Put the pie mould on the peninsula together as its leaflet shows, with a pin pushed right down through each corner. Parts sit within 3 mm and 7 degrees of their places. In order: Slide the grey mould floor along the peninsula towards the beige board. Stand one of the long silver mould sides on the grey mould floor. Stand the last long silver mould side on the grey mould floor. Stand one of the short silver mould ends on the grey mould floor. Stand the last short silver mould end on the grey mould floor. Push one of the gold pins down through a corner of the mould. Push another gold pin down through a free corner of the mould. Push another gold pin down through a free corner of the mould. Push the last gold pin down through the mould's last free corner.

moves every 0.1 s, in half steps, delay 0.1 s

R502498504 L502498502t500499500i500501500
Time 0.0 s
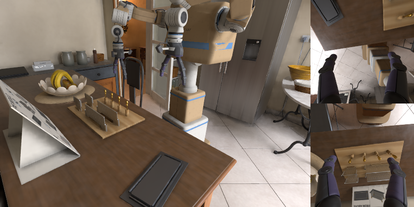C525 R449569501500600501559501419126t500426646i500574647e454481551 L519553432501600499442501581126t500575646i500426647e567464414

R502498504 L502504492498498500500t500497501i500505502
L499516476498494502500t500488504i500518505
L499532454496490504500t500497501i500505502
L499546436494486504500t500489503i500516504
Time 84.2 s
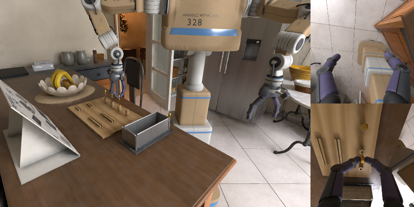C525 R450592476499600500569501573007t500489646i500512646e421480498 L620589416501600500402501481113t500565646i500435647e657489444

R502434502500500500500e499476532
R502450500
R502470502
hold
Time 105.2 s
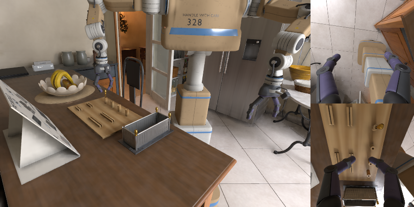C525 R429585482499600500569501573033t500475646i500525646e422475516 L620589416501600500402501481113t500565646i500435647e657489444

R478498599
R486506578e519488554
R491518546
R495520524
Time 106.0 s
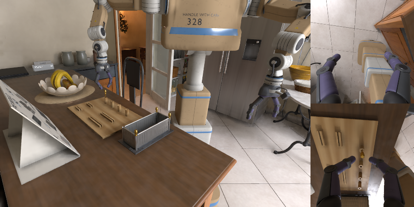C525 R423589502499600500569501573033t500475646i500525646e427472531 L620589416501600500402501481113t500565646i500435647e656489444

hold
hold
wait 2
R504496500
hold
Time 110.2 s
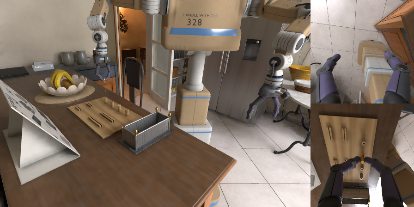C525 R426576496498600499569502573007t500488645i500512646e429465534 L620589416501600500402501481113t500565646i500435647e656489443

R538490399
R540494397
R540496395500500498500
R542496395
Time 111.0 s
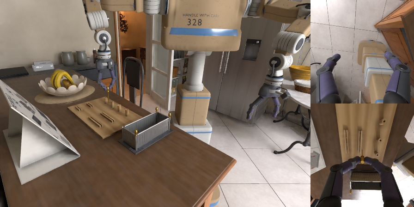C525 R442574452500600500569501573007t500488645i500512646e421477496 L620589416501600500402501481113t500565646i500435647e657489443

R554496405e532518391
R558494405
R558496403
R556500407
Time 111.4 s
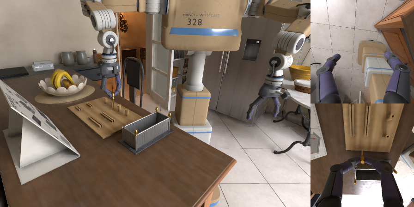C525 R454574431500600500569500573007t500488645i500512646e428481474 L620589416501600500402501481113t500565646i500435647e657489444

R556500409
R556498413
R543504435
R527508461
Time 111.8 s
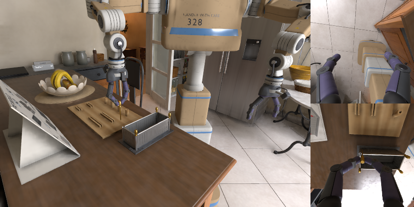C525 R465575411500600500569500573007t500488645i500512646e440484455 L620589416501600500402501481113t500565646i500435647e657489444

R514508482
R506502492
hold
hold
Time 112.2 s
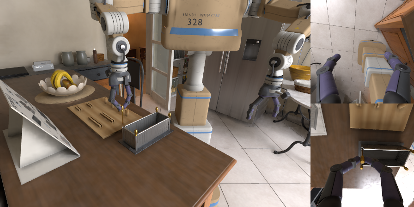C525 R468577407500600500569501573007t500488645i500512646e445486450 L620589416501600500402501481113t500565646i500435647e657489444

hold
R502504502
R502514504
R502516504
R502514502
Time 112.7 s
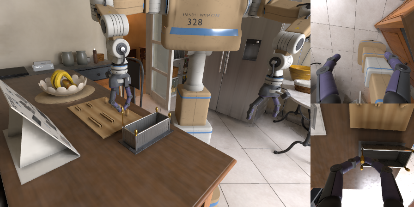C525 R468579407499600500569501573007t500488645i500512646e446486450 L620589416501600500402501481113t500565646i500435647e657489444

R504508502
R504502502
hold
hold
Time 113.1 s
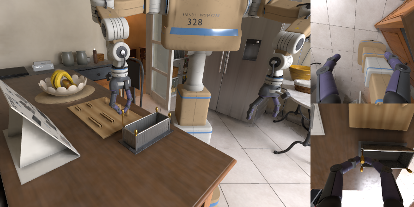C525 R468581407499600499569501573007t500488645i500512646e446488450 L620589416501600500402501481113t500565646i500435647e657489444

hold
hold
hold
R500494504
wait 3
R502512504
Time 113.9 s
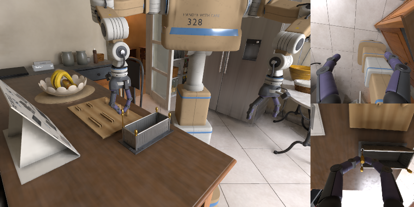C525 R467581407499600499569501573007t500488645i500512646e446488450 L620589416501600500402501481113t500565646i500435647e657489444

R502528504
R502538504
R502538502
R502538502
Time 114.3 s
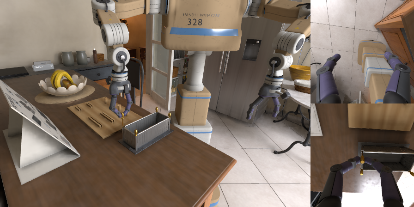C525 R467586407499600500569501573007t500488645i500512646e447490449 L620589416501600500402501481113t500565646i500435647e657489444

R502534504
R502528504
R502520502
R502510502
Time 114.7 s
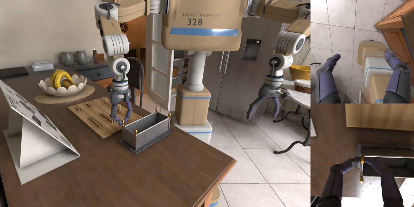C525 R468594407500600500569501573007t500488645i500512646e450495449 L620589416501600500402501481113t500565646i500435647e657489444

R502502502
hold
R502498504
hold
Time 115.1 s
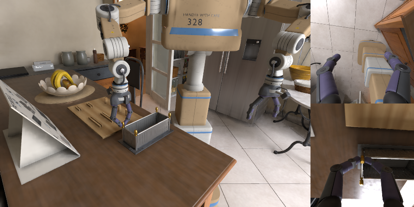C525 R467596407499600499569501573007t500488645i500512646e451496449 L620589416501600500402501481113t500565646i500435647e657489444

hold
Rt500508497i500489496
Rt500499500i500499500
R500496502t500498500i500502500
Rt500496500i500504500
Rt500490500i500511500
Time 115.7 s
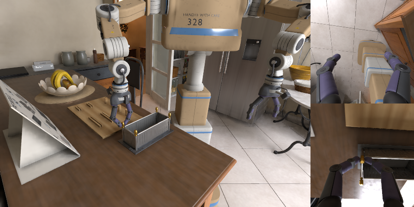C525 R467596407499600499569501573011t500486646i500513646e451496449 L620589416501600500402501481113t500565646i500435647e657489444

Rt500488500i500512500
Rt500492500i500509500
R502484504t500492500i500509500
R502462504t500491500i500509500
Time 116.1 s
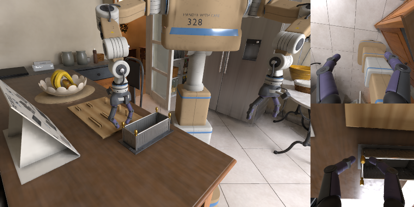C525 R467596407499600499569501573033t500475646i500525646e451496449 L620589416501600500402501481113t500565646i500435647e657489444

R502438504
R500420506
R500418506e486456498
R502432504
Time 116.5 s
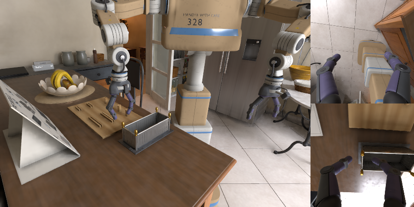C525 R467583407499600499569501573049t500466646i500532646e447490450 L620589416501600500402501481113t500565646i500435647e657489444

R504454504
R504476504
R502488502500500502500
hold
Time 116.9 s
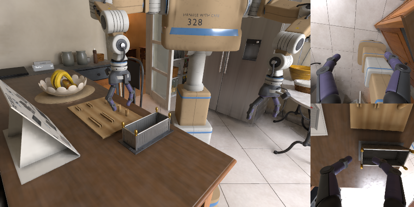C525 R467575407499600499569501573050t500466646i500533646e444485451 L620589416501600500402501481113t500565646i500435647e657489444

hold
hold
hold
hold
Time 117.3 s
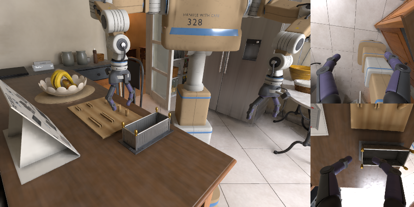C525 R467575407499600499569502573050t500466646i500533646e445484451 L620589416501600500402501481113t500565646i500435647e657489444

hold
hold
hold
hold
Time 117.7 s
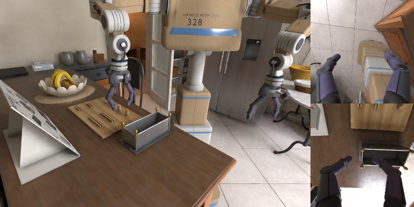C525 R467575407499600499569502573050t500466646i500533646e445484451 L620589416501600500402501481113t500565646i500435647e657489444

done
